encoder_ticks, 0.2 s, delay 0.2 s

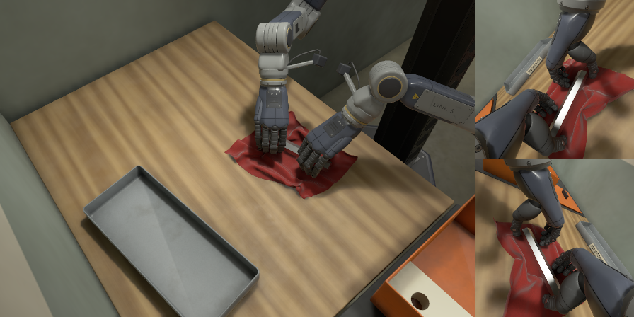R joints 16 37 -44 86 38 -77 -17, 527 -23 845, 0 0 -100, 64 77 0, 52, tips 15 13 124, 21 80 126, 4 80 125, -13 81 121, -28 83 109. L joints 41 46 -83 104 24 -76 40, 492 84 846, 0 0 -100, -97 25 0, 52, tips 15 -13 124, 21 -80 125, 4 -81 125, -13 -81 121, -28 -83 110. Torso joints 553. Base. Camera 927 405 1574, -32 -49 -81, -80 60 -5
2235,2467,1546,3026,2477,1177,1854,52,15,13,124,21,80,126,4,80,125,-13,81,121,-28,83,109,2518,2574,1105,3233,2324,1181,2500,52,15,-13,124,21,-80,125,4,-81,125,-13,-81,121,-28,-83,110,553,0,0,2048

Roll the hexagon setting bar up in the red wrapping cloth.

2238,2456,1544,3019,2473,1191,1844,52,15,13,124,21,80,126,4,80,125,-13,81,121,-28,83,109,2525,2562,1093,3225,2311,1196,2497,52,15,-13,124,21,-80,125,4,-81,125,-12,-81,121,-27,-83,109,553,0,0,2048
